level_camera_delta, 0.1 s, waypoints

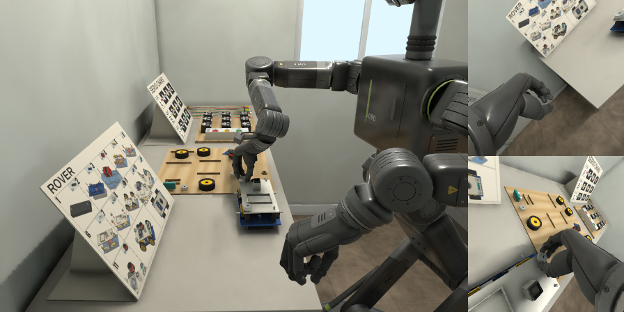R 31 467 985, 0 100 0, -58 0 81, 15, tips 15 32 124, 24 63 126, 6 60 125, -10 43 56, -22 41 51. L 123 399 461, 0 100 0, 97 0 -23, 5, tips 15 -37 124, 24 -56 125, 6 -57 125, -10 -40 66, -22 -39 60. Base. Camera 551, 0 38 93, 100 0 0

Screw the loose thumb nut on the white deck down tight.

R500500499500499500486t501503499i500498499m500499499r500500500l500500500 L500501499500498500501t500501500i500500500m500501500r500500500l500500500 B500501500
